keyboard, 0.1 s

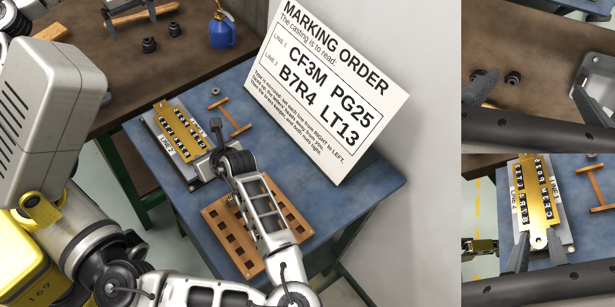R -78 830 515, -39 72 57, 83 0 56, 26. L -283 749 891, 0 100 0, -83 0 -56, 110. Base. Camera 912, -2 85 53, 100 2 0

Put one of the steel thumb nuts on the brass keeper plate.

R> a2 f2 w3 x26
